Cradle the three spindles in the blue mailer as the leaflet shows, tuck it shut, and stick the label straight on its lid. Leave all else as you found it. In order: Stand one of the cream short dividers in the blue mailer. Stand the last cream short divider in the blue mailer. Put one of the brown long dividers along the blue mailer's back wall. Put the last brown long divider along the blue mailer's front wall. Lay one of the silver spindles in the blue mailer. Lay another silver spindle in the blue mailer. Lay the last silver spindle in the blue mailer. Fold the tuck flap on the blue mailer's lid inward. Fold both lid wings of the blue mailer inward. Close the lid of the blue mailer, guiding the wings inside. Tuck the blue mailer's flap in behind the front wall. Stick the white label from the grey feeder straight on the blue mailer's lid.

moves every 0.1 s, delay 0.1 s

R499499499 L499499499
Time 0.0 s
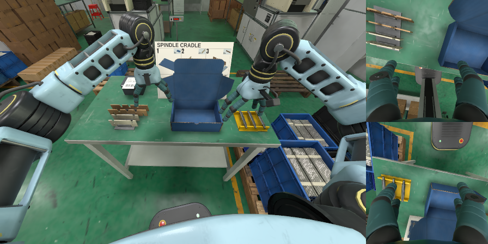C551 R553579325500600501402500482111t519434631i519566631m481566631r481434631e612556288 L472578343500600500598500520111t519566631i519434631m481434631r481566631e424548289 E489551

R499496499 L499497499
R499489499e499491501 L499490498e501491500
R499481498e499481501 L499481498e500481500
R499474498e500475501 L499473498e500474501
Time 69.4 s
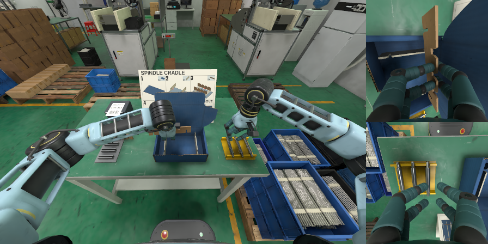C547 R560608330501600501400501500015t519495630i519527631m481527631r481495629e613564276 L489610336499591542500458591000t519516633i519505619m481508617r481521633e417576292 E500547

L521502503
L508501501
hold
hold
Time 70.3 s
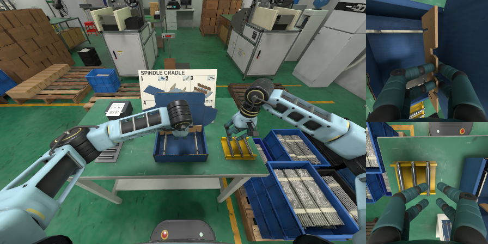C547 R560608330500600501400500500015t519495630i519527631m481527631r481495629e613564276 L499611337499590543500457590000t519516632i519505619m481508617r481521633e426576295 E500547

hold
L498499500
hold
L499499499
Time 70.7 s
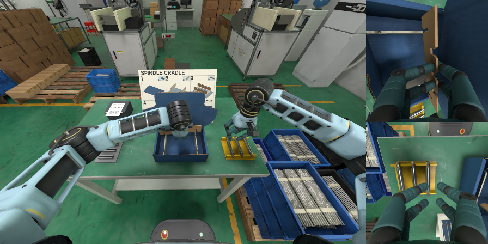C547 R560608330500600501400500500015t519495630i519527631m481527631r481495629e613564276 L498611338499590543499457590000t519516632i519505619m481508617r481521633e426576295 E500547

hold
L499503501500502501500
L499509506499505503500
L499517509499506504500
L499524506
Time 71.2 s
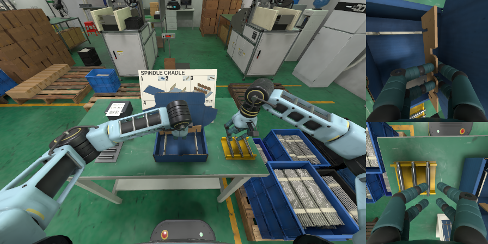C547 R560608330500600501400500500015t519495630i519527631m481527631r481495629e613564276 L498612338499591542502458591000t519516632i519505619m481508617r481521633e426576295 E500547

L499528502
L498528499
L499523499
L499520499
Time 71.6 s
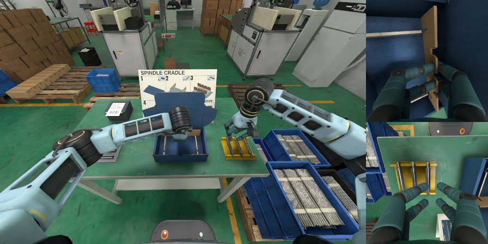C547 R560608330500600501400500500015t519495630i519527631m481527631r481495629e613564276 L498622340498591542506458591000t519516632i519505620m481508617r481521633e426579294 E500547

L499516499
L499514499
L499511498
hold
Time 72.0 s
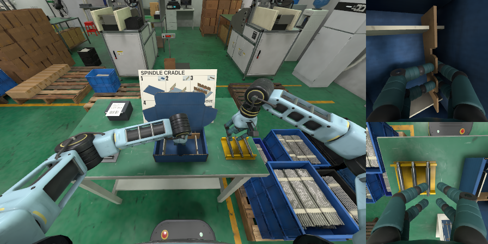C547 R560608330500600501400500500015t519495630i519527631m481527631r481495629e613564276 L498628340498591542506458591000t519516632i519505620m481508617r481521633e426581293 E500547

hold
hold
hold
Lt500505499i500494504m500494504r500505500
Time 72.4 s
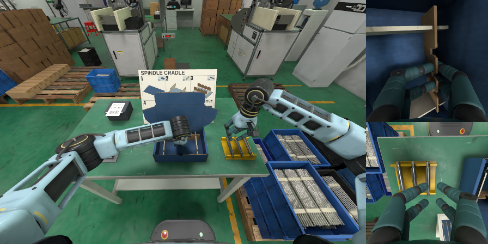C547 R560608330500600501400500500015t519495630i519527631m481527631r481495629e613564276 L498629340498591542506458591000t519516632i519505620m481508617r481521633e426582293 E500547

Lt500504498
Lt500504498
Lt500506499i500495503m500495503r500503500
Lt500509500i500499502m500498502r500502499
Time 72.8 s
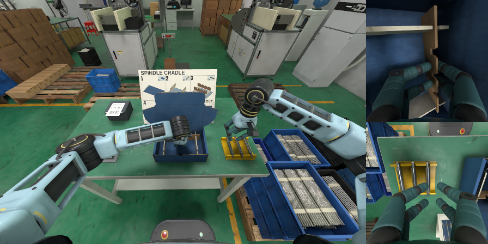C547 R560608330500600501400500500015t519495630i519527631m481527631r481495629e613564276 L498630340498591542506458591004t519520630i519500623m481503620r481525634e426582293 E500547

Lt500507501m500499502r500503499
Lt500503501
Li500500501m500499501r500501499
Lm500499502
Li500500501
Lt499499500m500499502r500499499
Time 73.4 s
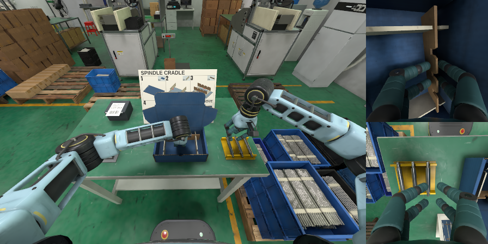C547 R560608330500600501400500500015t519495630i519527631m481527631r481495629e613564276 L498630340498591542506458591013t519528631i519498625m481501624r481528632e426582293 E500547

Li500499502m500498502
hold
L499497499m500498502
L499488500i500498502
L499476500m500498502
L498466499m500498502
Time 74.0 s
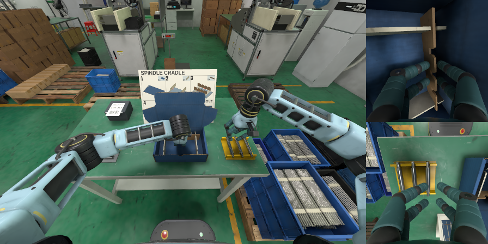C547 R560608330500600501400500500015t519495630i519527631m481527631r481495629e613564276 L498627340498591542506458591014t518527631i519496628m481498627r481527631e426581293 E500547

L495462497
L483462492m500498502
L470465485m500499501
L456471480499500501500
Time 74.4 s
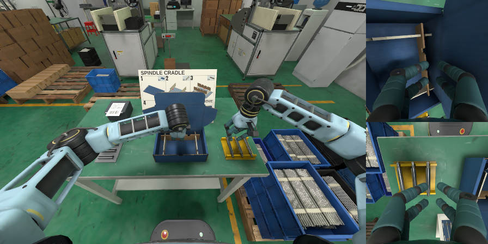C547 R560609330500600501400500500015t519495630i519527631m481527631r481495629e613564276 L495614339499591542506458590015t518527631i519496629m481496629r481527631e424577294 E500547

L447477478498500501500
L441485481496500501500
L438491485494499500500
L436495489493499500500
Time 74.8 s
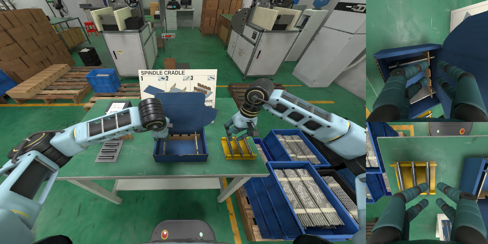C547 R560608330500600501400500500015t519495630i519527631m481527631r481495629e613564276 L474607331499592540507461592015t518527631i519496629m481495629r481527631e404573286 E500547

L435498491492499500500
L435500492491499501500
L435501494490498501500
L436502500488498500500
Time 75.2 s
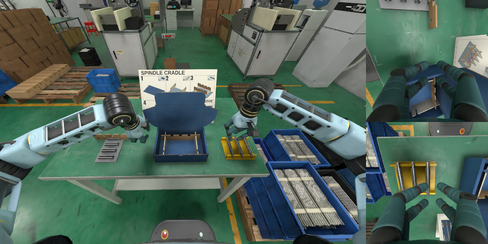C547 R560608330500600501400500500015t519495630i519527631m481527631r481495629e613564276 L455606329499595532506468595015t518527631i519496629m481495629r481527631e392570276 E500547

L438505507485498500500
L443508516482498500500e494491494
L447510523480498500500
L452511528479497500500
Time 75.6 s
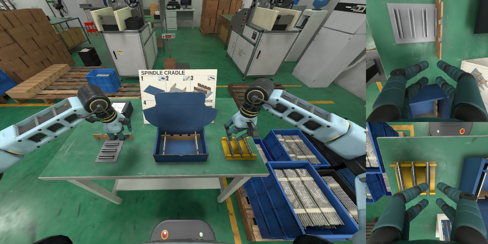C547 R560608331500600501400500500015t519495630i519527631m481527631r481495629e613564276 L433608332499599513503487599015t518527631i519496629m481495629r481527631e385566267 E500547

L455512530479497500500
L459512529480497500500
L462511526481498500500
L469509520485498501500
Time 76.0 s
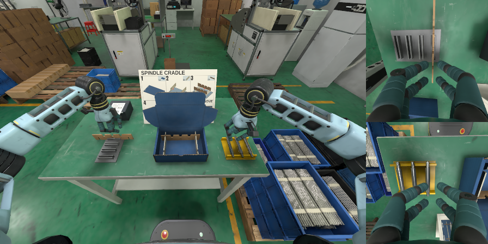C547 R560608330501600501400501500015t519495630i519527631m481527631r481495629e613564276 L417613342500599487500513599015t518527631i519496629m481495629r481527631e391566275 E500547

L477507514489499501500
L487504508
L495501503498500502500
hold
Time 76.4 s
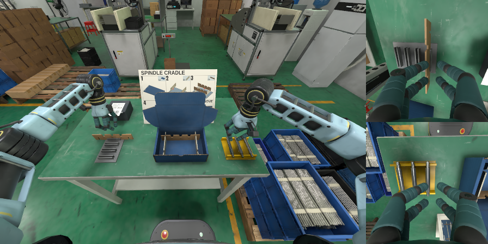C547 R560608330501600501400501500015t519495630i519527631m481527631r481495629e613564275 L409615347501596474499526596015t518527631i519496629m481495629r481527631e399565284 E500547

L501499499500500501500
hold
hold
Lt500492500i500495501m500495501r500496500
Lt500493500i500497500m500497500r500494499
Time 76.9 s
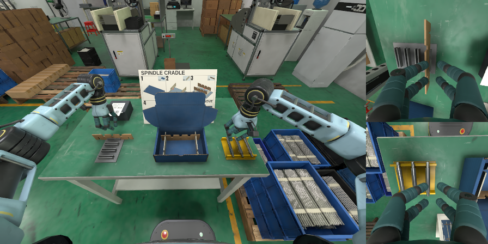C547 R560608330501600501400501500015t519495630i519527631m481527631r481495629e613564276 L409615347500596473499527596014t518526631i519495629m481495629r481527631e400565285 E500547

Lt500493500i500497500m500497500r500494499
Lt500493500i500496500m500496500r500494499
Lt500493499r500495499
Lt500492499i500495501m500496501r500495500
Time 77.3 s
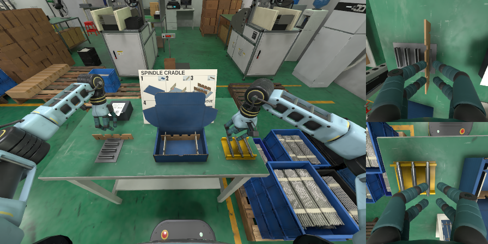C547 R560608330501600501400501500015t519495630i519527631m481527631r481495629e613564276 L409615347500596474499526596009t518515631i519490629m481490629r481519630e400565285 E500547

Lt500492499i500495501m500495501r500495500
Lt500492499i500495501m500495501r500495500
Lt500492498i500495501m500495501r500495499
Li500495500m500495500r500494498
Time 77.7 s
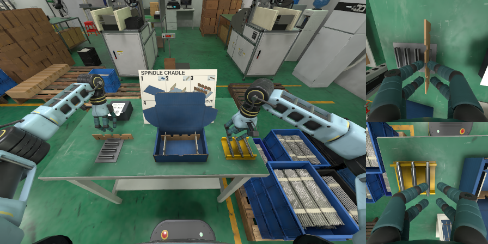C547 R560608330501600501400501500015t519495630i519527631m481527631r481495629e613564276 L409615347500596474499526596005t518507630i519486630m481486630r481514630e400565285 E500547

Li500495501m500495501r500494499
Li500495500m500495500
Li500495500m500495500r500495499
Li500495500m500495500r500495498
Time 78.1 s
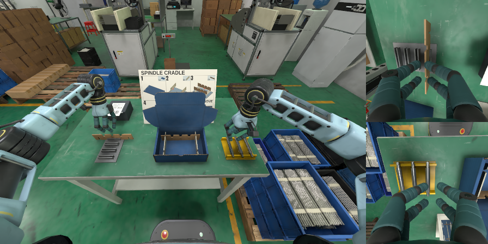C547 R560608330501600501400501500015t519495630i519527631m481527631r481495629e613564276 L409615347500596474499526596006t518503629i519480631m481480631r481508629e400565285 E500547

Li500495500m500495500r500495498
Li500494500m500495500r500495498
L501499498m500495500r500497499
hold
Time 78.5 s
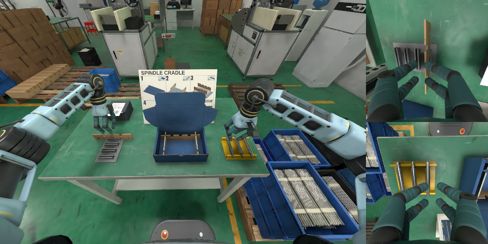C547 R560608330501600501400501500015t519495630i519527631m481527631r481495629e613564276 L409615347500596474499526596012t518502629i519474631m481474631r481503627e400565285 E500547

hold
hold
L500508498
L500517498501500500500
L500523497
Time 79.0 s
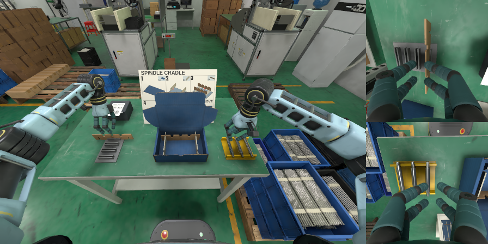C547 R560608330501600501400501500015t519495630i519527631m481527631r481495629e613564276 L410615347500596474499526596014t518502629i519472631m481472631r481502627e400565285 E500547

L500522497
L501517496
L501512495
L501507496
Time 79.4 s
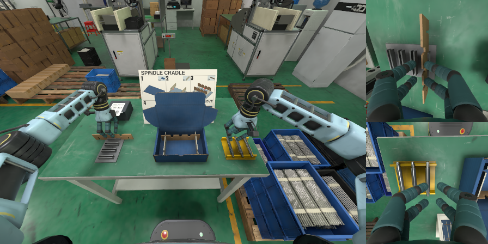C547 R560608330501600501400501500015t519495630i519527631m481527631r481495629e613564276 L410624346500597474499526597014t518502629i519472631m481472631r481502627e400568284 E500547

hold
hold
L500499499
hold
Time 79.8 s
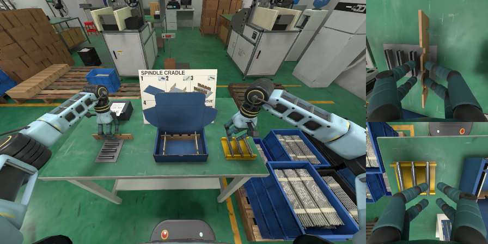C547 R560608330501600501400501500015t519495630i519527631m481527631r481495629e613564276 L410625345500597474499526597014t518502629i519472631m481472631r481502627e399569283 E500547

Li500506500m500506500
Li500505501m500505501
Li500505501m500505501
Li500505501m500506501
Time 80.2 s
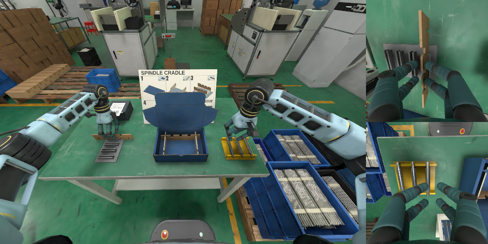C547 R560608330501600501400501500015t519495630i519527631m481527631r481495629e613564276 L410625345500597474499526597010t518502629i519476631m481476631r481502627e399569283 E500547

Li500506500m500507500
Li500507499m500507499
Li500507499m500508499
Li500507499m500508499
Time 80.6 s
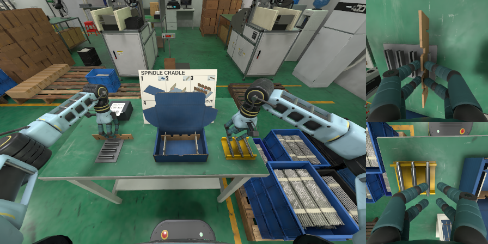C547 R560608330501600501400501500015t519495630i519527631m481527631r481495629e613564276 L410625345500597474499526597004t518502629i519482631m481483631r481502627e399569283 E500547

Li500507499m500507499
Lt501500500i500507499m500508498r500498500
Li500507499
Lt501499499m500507498r500495499
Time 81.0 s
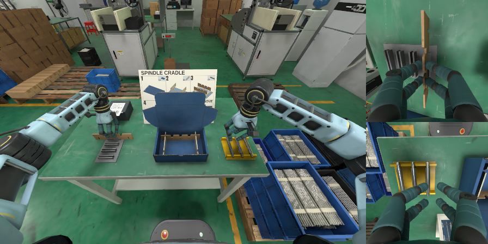C547 R560608330501600501400501500015t519495630i519527631m481527631r481495629e613564276 L410625346500597474499526597001t519504629i519487631m481487631r481503627e399569284 E500547

Lt501498498r500493498
Lt500497498i500506498r500492497
L500498499t499496498r500491495
L500489498
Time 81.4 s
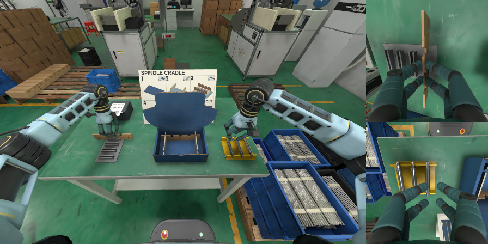C547 R560608330501600501400501500015t519495630i519527631m481527631r481495629e613564276 L410625346500597474499526597000t519503628i519487632m481487632r481502628e399569284 E500547

L501476498
L504464498
L510459497t500500501r500500499
L525464492e498481503
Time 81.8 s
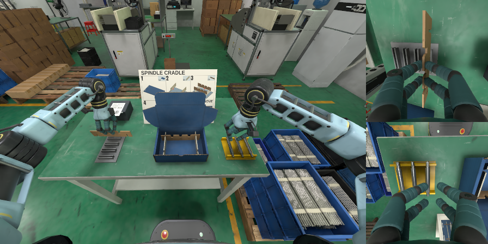C547 R560608330501600501400501500015t519495630i519527631m481527631r481495629e614564276 L411617345500597475499525597000t518503628i519487632m481486632r481501627e398566283 E500547

L540473487t501499501r500499498e498479503
L552482483t501497499r500497497e500480504
L557487482t500495498r500494496e505490506
L559490481t500495497r500492496e508491508
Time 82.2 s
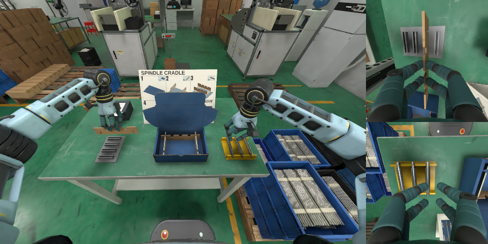C547 R560609330501600501400501500015t519495630i519527631m481527631r481495629e613564276 L424607341499597475499525597000t519504630i519487632m481488632r481504627e397560283 E500547

L560491481e512493511
L561493481
L561494482
L561496482
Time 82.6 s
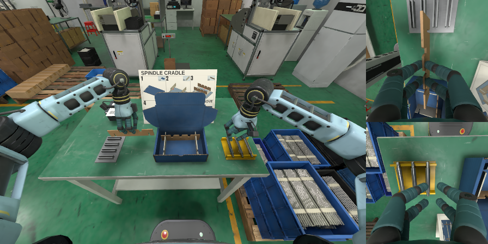C547 R560609330501600501400501500015t519495630i519527631m481527631r481495629e613564276 L445605335499597475499525597000t519502629i519487632m481488632r481503626e400557286 E500547

L561498483
L561501483
L561504484
L562505485
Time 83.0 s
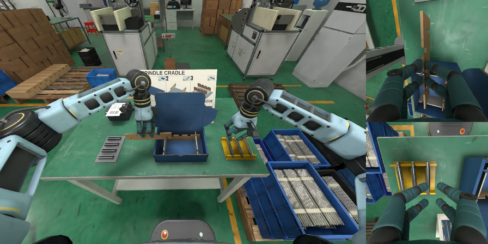C547 R560609330501600501400501500015t519495630i519527631m481527631r481495629e613564276 L466604330499597475499525597000t519502629i519487632m481487632r481503626e408558292 E500547

L561505485
L559504486
L554503487
L543502489
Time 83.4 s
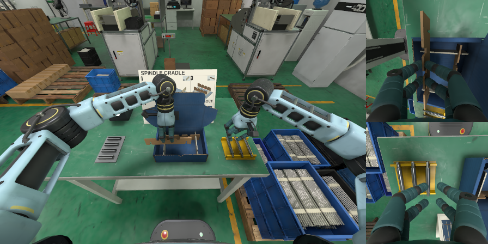C547 R560609330501600501400501500015t519495630i519527631m481527631r481495629e613564276 L488606325499597474499526597000t519502629i519487632m481487632r481503626e422560298 E500547

L532502491
L518501494
L508500497
hold
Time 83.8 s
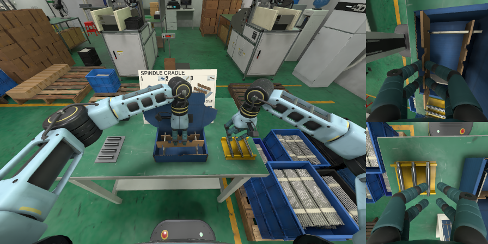C547 R560609330500600501400500500015t519495630i519527631m481527631r481495629e613564276 L498607322500597474499526597000t519502629i519487632m481487632r481503626e431560300 E500547

hold
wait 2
L499500499500499500500
L498500499
hold
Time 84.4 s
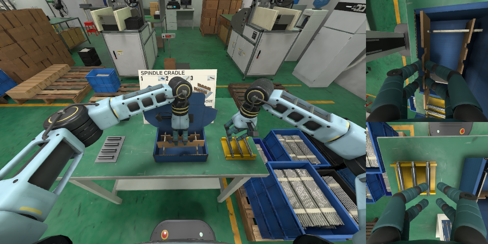C547 R560609330500600501400500500015t519495630i519527631m481527631r481495629e613564276 L499607322500597474498526597000t519502629i519487632m481487632r481503626e432560300 E500547

hold
hold
L498509498499502500500
L497520498498503501500
L497528498
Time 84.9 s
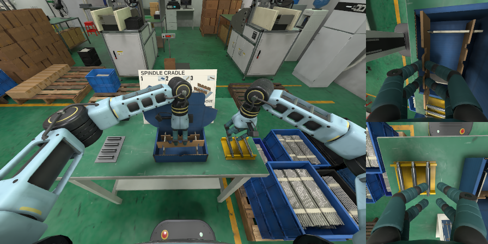C547 R560609330500600501400500500015t519495630i519527631m481527631r481495629e613564276 L498607322500597474498526597000t519502629i519487632m481487632r481503626e431561300 E500547

L498529498
L499526499500500500500
L499522498
L499518499
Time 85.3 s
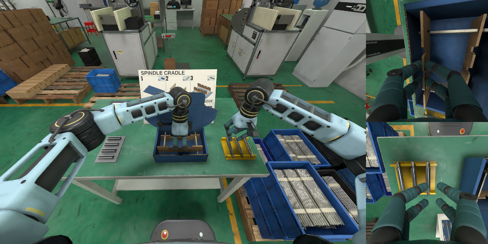C547 R560609330500600501400500500015t519495630i519527631m481527631r481495629e613564276 L498617322498596472500528596000t519502629i519487632m481487632r481503626e432565300 E500547

L499516499
L499514499
L500511499
L500507499
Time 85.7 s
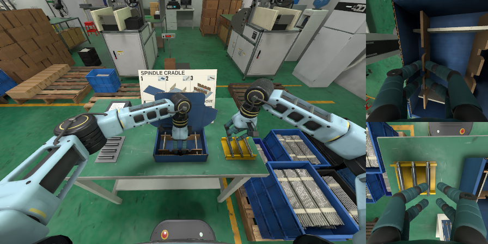C547 R560609330500600501400500500015t519495630i519527631m481527631r481495629e613564276 L498624322498596472500528596000t519502629i519487632m481487632r481503626e432568299 E500547

hold
hold
hold
L499501499
hold
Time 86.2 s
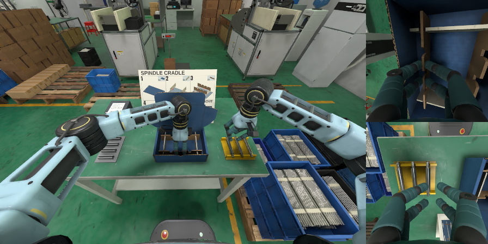C547 R560609330500600501400500500015t519495630i519527631m481527631r481495629e613564276 L498626322499596472500528596000t519502629i519487632m481487632r481502626e433568299 E500547

L499501499
hold
L499500499
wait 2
Lt500510502i500496499m500497500r500507502
Lt500509501m500496500
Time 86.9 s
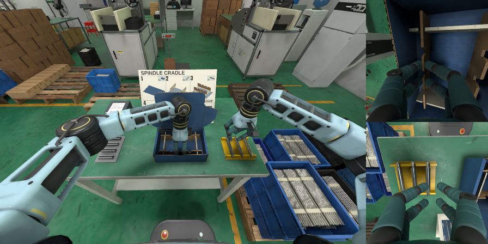C547 R560609330500600501400500500015t519495630i519527631m481527631r481495629e613564276 L498626322499596472500528596000t519502628i519486632m481487632r481503626e433569299 E500547

Lt500508500i500496499m500495500r500507502
Lt500511501i500499499m500498500r500508502
Lt500510502i500501500m500501500r500509503
Lr500509502
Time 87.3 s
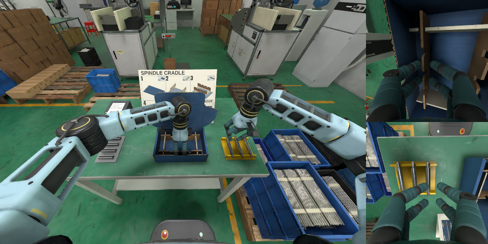C547 R560609330500600501400500500015t519495630i519527631m481527631r481495629e613564276 L498626322499596472500528596016t519516630i519483631m481483632r481511629e433569299 E500547

Lt500502501r500507502
Li500501500m500501499
hold
hold
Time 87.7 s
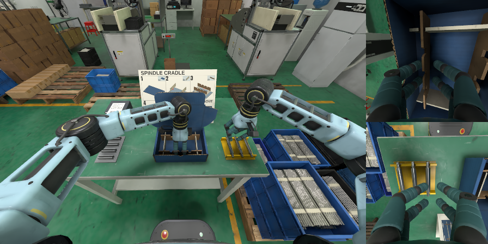C547 R560609330500600501400500500015t519495630i519527631m481527631r481495629e613564276 L498626322499596472500528596019t519520631i519484631m481485631r481519631e433569299 E500547

Rt500486502i500492500m500492500r500486502 L499488499
L498476499
Rt500489501 L497464499500500499500
L495459500500499498500
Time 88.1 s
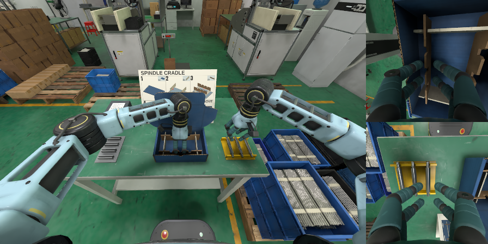C547 R560609330500600501400500500021t519483631i519521631m481521631r481485631e613564276 L498621322499596472500528596019t519520631i519484631m481485631r481519631e432567299 E500547

L486457499501499493500
Rr500499500 L476457499503498487500
L465459498504497482500
L460460498504497480500
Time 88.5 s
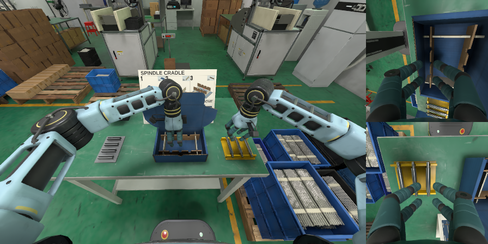C547 R560609330500600501400500500021t519481631i519519631m481519631r481481631e613564276 L493606322509596475501525597019t519520631i519484631m481485631r481519631e424562298 E500547

L459462499504497479500
L461464501504497479500
L463465504504497478500
L465465507505497478500
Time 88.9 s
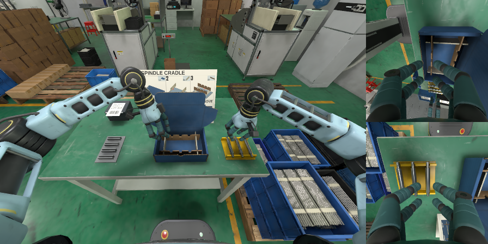C547 R560609330500600501400500500021t519481631i519519631m481519631r481481631e613564276 L480593322534592482503519598019t519520631i519484631m481485631r481519631e404561289 E500547

L468465511505497478500
R499501499 L470466514505497478500
R499509499 L472467517504497478500
R499520500 L474468520505496478500
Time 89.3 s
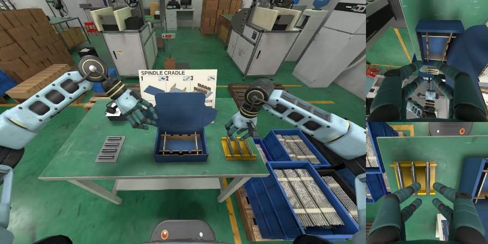C547 R560609331500600501400500500021t519481631i519519631m481519631r481481631e613564276 L469581327558581489503512599019t519520631i519484631m481485631r481519631e392561279 E500547

R499531500 L479469525505496478500
R499538500 L485471530505496478500
R500538499 L494475536505497479500
R500533499e499507499 L502480541505497481500
